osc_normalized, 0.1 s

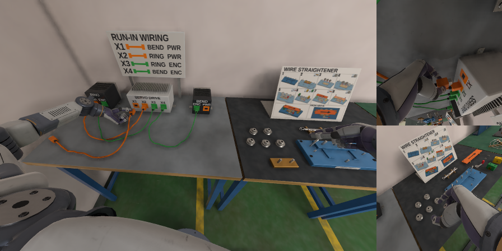R 514 -306 221, 36 60 -71, 70 -68 -21, 23, tips 15 20 124, 15 73 125, 6 43 74, -10 40 66, -22 39 60. L 580 524 55, 73 -68 -10, 8 -6 99, 8, tips 16 -31 124, 16 -63 125, 7 -45 63, -10 -43 56, -22 -42 51. Base. Head 17 46. Camera 127 24 539, 67 21 -72, 29 -96 0

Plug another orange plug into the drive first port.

[0.000, 0.000, 0.000, 0.000, 0.000, 0.000, 0.53, 0.000, 0.000, 0.000, 0.000, 0.000, 0.000, 0.000, 0.000, 0.000, 0.000, 0.000, 0.000, 0.000, 0.000, 0.000, 0.046, 0.010, -0.003, 0.000, 0.000, 0.000, 1.00, 0.000, 0.000, 0.000, 0.000, 0.000, 0.000, 0.000, 0.000, 0.000, 0.000, 0.000, 0.000, 0.000, 0.000, 0.000, 0.000, 0.000, 0.000, 0.000, 0.000]
